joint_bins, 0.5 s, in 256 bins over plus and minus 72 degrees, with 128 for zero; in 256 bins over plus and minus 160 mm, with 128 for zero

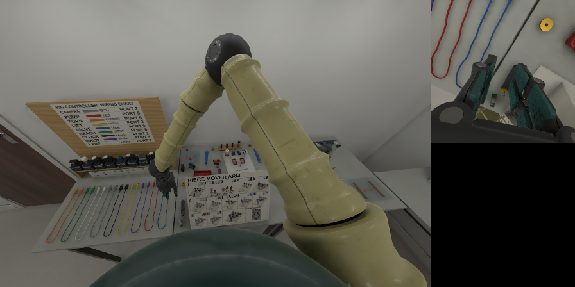R joints 116 -14 42 109 -74 -33 88, 512 200 119, 1 0 -100, 25 -97 0, 31. Torso joints 785. Base. Head -5 45. Camera 131 -7 856, 70 -6 -71, -9 -100 0

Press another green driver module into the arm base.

120 130 136 145 94 118 164 71 127 128 128 128 128 128
